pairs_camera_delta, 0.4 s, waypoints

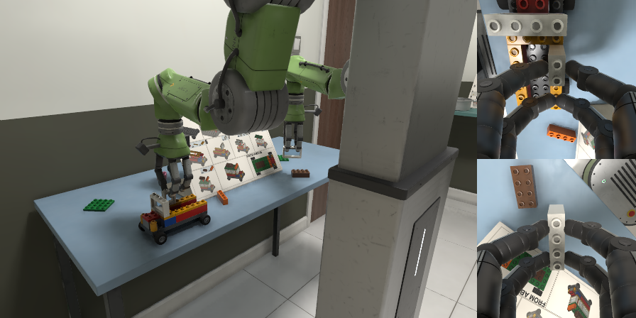R 184 -42 1049, 1 95 32, -4 32 -95, 10, tips 19 -12 146, 18 13 146, -18 13 146, -18 -13 146. L -166 76 787, -1 95 32, -67 -24 70, 13, tips 19 14 146, 18 -15 146, -18 -8 144, -18 7 144. Base. Camera 413, 0 -95 -31

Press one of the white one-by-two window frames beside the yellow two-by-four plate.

R: position x=+0 y=+0 z=+0 grip=-10 thumb thumb_x=+0 thumb_y=+17 thumb_z=-8 index index_x=+0 index_y=-23 index_z=-11 middle middle_x=+0 middle_y=-21 middle_z=-10 ring ring_x=+0 ring_y=+20 ring_z=-10 | L: position x=+0 y=+0 z=+1 rotation rx=+0.0 ry=+0.0 rz=-0.1 grip=+19 thumb thumb_x=+0 thumb_y=+12 thumb_z=+0 index index_x=+0 index_y=-12 index_z=+0 middle middle_x=+0 middle_y=-16 middle_z=+2 ring ring_x=+0 ring_y=+16 ring_z=+2 | base forward=+0 left=+0 turn_left=+0.0
